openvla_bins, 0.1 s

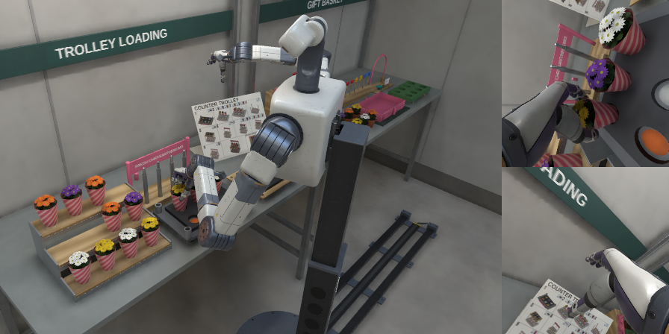R -158 -433 1888, -31 57 76, -54 -76 36, 96, tips 15 -12 123, 21 106 124, 4 106 125, -13 107 122, -28 104 102. L -282 100 1672, -46 81 37, 27 52 -81, 62, tips 15 -7 125, 24 -84 125, 6 -85 125, -10 -43 56, -22 -42 51. Base. Camera 1132, 6 -85 -53

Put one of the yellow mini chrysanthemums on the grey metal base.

128 128 128 128 128 128 255 128 128 128 128 128 128 128 128 128 128 128 128 128 128 128 128 130 129 128 128 128 126 128 128 128 128 128 128 128 128 128 128 128 128 128 128 128 128 128 128
